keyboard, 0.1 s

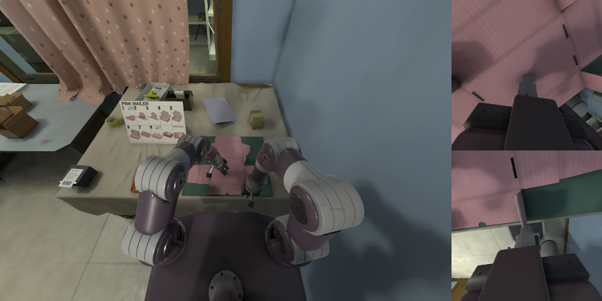R 119 837 286, -9 100 0, 100 9 -1, 0. L -6 857 436, 30 95 -1, 67 -22 -70, 0. Base. Head 0 54. Camera 1624, 0 81 58, 100 0 0

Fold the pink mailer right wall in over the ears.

R> a1 w1 L> f1
